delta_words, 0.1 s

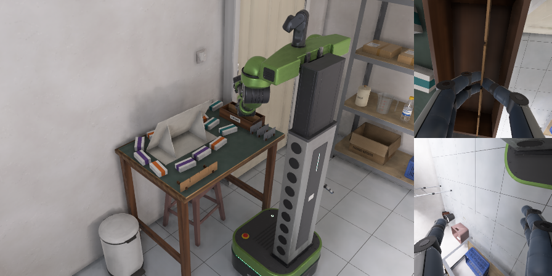R 706 1626 1816, 55 75 -36, -62 66 42, 126, tips 0 -75 146, 12 74 147, -12 74 147. L 242 1286 2287, -7 100 -7, 71 10 70, 0, tips 0 5 144, 12 -9 146, -12 -8 146. Base. Camera 2168, 0 55 83, 100 0 0

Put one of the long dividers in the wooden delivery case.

R right 0 tipaway 0t500500500i500500500m500500500 L left 1 down 6 tipaway 0t500478487i500520489m500521489 B500500500
